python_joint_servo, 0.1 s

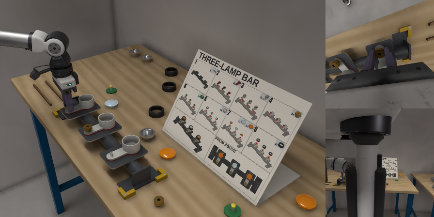R joints -95 98 95 129 87 81 151, 563 189 83, 0 -1 -100, 9 100 -1, 26. Torso joints 683. Base. Camera 232 -810 711, 50 68 -54, 80 -59 -1
arm.servo_j([-1.649, 1.711, 1.660, 2.248, 1.512, 1.410, 2.642])
arm.gripper.move(0.026)
torso.move(0.683)
base.move(0.000, 0.000, 0.000)

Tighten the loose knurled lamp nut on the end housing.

arm.servo_j([-1.650, 1.699, 1.654, 2.247, 1.516, 1.423, 2.921])
arm.gripper.move(0.000)
